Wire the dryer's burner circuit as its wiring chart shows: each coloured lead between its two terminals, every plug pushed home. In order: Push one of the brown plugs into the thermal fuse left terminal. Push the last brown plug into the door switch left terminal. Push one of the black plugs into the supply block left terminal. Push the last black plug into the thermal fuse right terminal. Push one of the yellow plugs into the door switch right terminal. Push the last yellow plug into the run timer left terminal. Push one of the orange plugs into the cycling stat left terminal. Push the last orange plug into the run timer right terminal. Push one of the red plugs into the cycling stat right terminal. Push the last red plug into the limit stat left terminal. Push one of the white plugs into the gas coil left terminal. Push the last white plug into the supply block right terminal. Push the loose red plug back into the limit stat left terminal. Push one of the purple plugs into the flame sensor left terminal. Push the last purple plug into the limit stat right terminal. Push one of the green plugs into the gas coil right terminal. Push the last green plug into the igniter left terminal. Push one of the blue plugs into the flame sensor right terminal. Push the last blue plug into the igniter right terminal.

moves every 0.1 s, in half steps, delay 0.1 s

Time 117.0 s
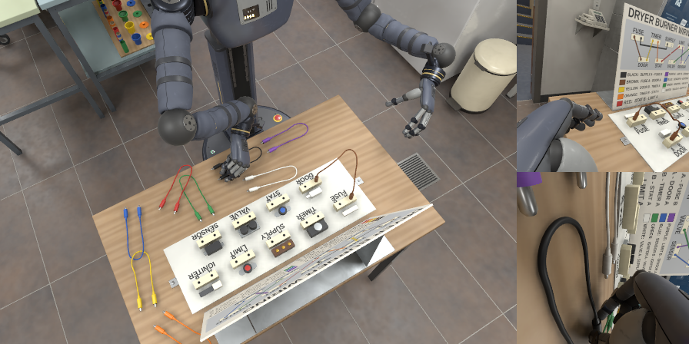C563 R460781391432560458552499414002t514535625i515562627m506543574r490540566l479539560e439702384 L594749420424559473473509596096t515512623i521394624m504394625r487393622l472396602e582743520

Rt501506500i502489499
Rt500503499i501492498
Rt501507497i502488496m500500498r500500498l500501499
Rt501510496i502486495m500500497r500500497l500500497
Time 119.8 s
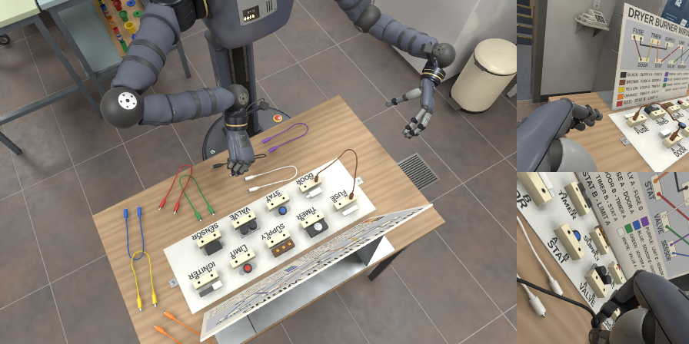C563 R472759382465591479550500413000t515536625i516558626m507544568r490541560l478540554e410679384 L593749420424559473473509596096t515512623i521394624m504394625r487393622l472396602e582744520

R530488457516502473500t501510497i501492498
R531492454517502472500
R531492454516500473500
R529492455515500471500i502490497m500500499r499500499
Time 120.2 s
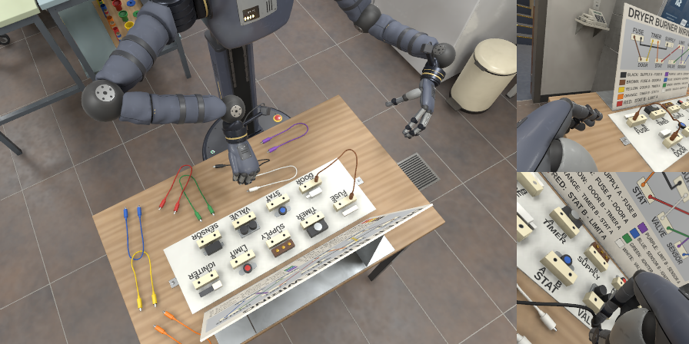C563 R480757372486599492550500413000t515537625i515559627m507544568r490541560l478540554e401678387 L593749419424559473473509596096t515512623i521394624m504394625r487393622l472396602e582744520

R528492456515502471500t501510497i502489497l501500499e475494512
R528494456516502473500t501511496i502488496m500501498r500501498
R528494456516500473500t501512496m500501498r500501498l500501498
R528496456517500472500m500500497r500501498
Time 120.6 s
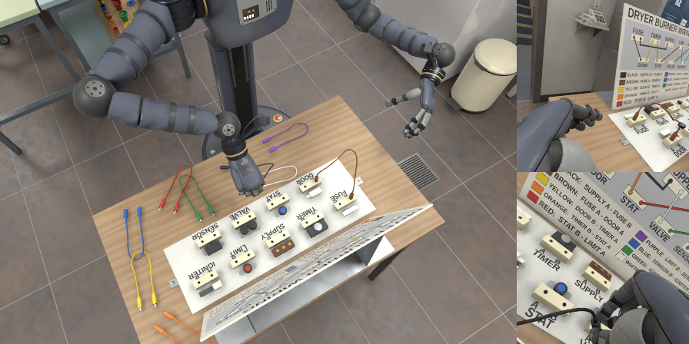C563 R487756363506600504549501413000t515537625i516558626m507545566r490542558l478541553e397677389 L594749420424559473473509596096t515512623i521394624m504394625r487393622l472396602e582743520

R527496454516502473500m500500497r500501498l500501498
R527500454515502471500r500501498
R528508456515502471500
R527520454516502473500e520508491 Le500502500
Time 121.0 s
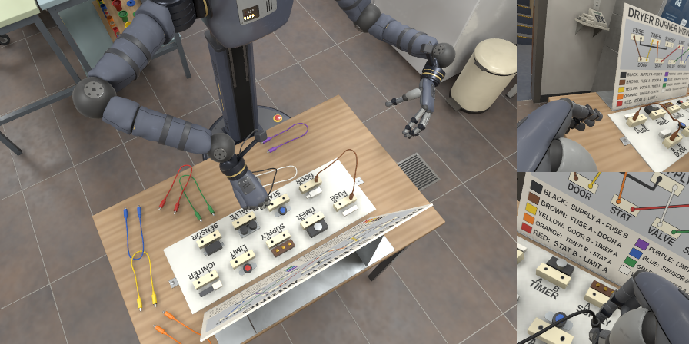C563 R494756353527595516548501412000t515537625i516558626m507544563r490543556l478542551e397679389 L593749420424559473473509596096t515512623i521394624m504394625r487393622l472396602e582743520

R525530450516500473500
R521530452515500475500
R518526458512502479500e528518489
R519522462510502480500e520536495
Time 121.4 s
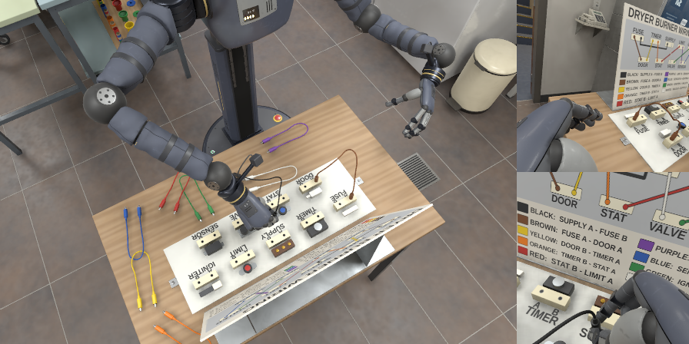C563 R499761345541588524548502412000t515537625i516558626m507544563r490543556l478542551e404681386 L594749419424559473473509596096t515512623i521394624m504394625r487393622l472396602e582743520

R519526462510502480500
R515526466509502482500t501511497i501490497
R508522479506500488500t502512497i502489497
R506514488503500492500t501511497i501490497
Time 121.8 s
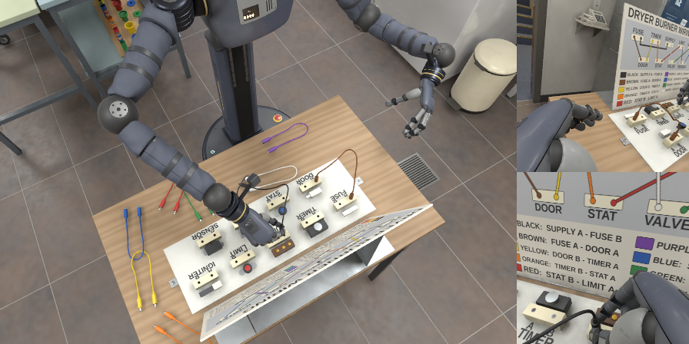C563 R502766338551580530548502412000t515537625i516558627m507544563r490543556l478542551e407693387 L593749419424559473473509596096t515512623i521394624m504394625r487393622l472396602e582743520

R505508493t501508498i501492498m500500501r500500501l500500501
R505508496501500497500t501507498m500500502r500499502l500499502
R503506496m500500503r500499503
R501506497m500500503l501499502
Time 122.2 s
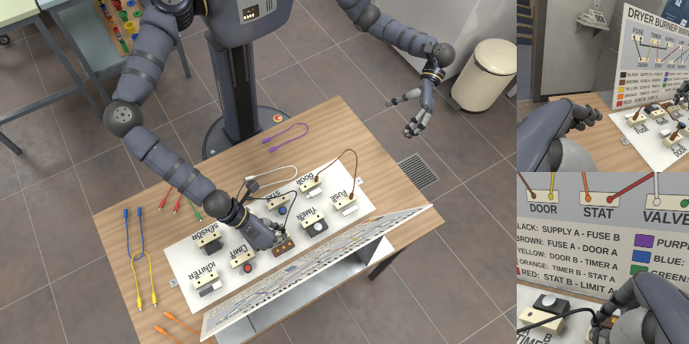C563 R503768337553579530548502412000t515537625i515559627m507544565r490542558l478541553e408698387 L593749420424559473473509596096t515512623i521394624m504394625r487393622l472396602e582743520

hold
hold
hold
hold
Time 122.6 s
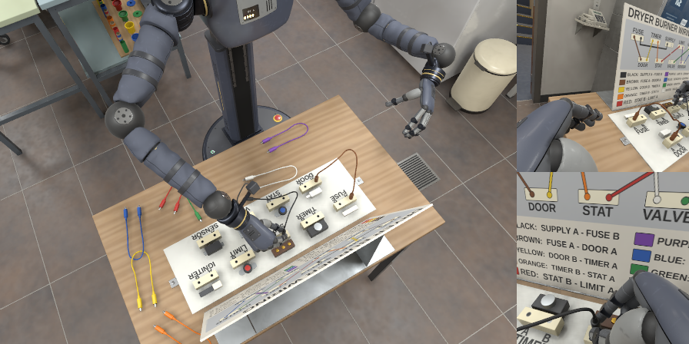C563 R503768337553579530548502412000t515537625i515559627m507544567r490542559l479540554e408698387 L593749420424559473473509596096t515512623i521394624m504394625r487393622l472396602e582743520

hold
hold
hold
R500500500m500499501r500499501l500500501
